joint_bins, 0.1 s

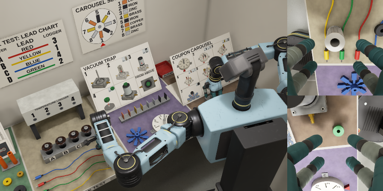R joints 105 29 -108 115 98 -75 -107, 385 -55 137, 1 0 -100, -99 -17 -1, 33, tips 19 -25 131, 19 25 131, -19 24 131, -19 -24 131. L joints 84 127 -92 120 -91 82 8, 223 539 123, 0 0 -100, 96 27 0, 55, tips 19 36 131, 19 -35 131, -19 -35 131, -19 36 131. Torso joints 705. Base. Camera -628 509 1315, 69 -13 -71, -24 -97 -5

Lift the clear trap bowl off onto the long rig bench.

127 134 128 120 128 125 115 138 128 128 128 128 128 128 128 128 128 128 128 128 128 128 128 128 128 128 128 127 128 128 128 128 128 128 128 128 128 128 128 128 128 128 128 128
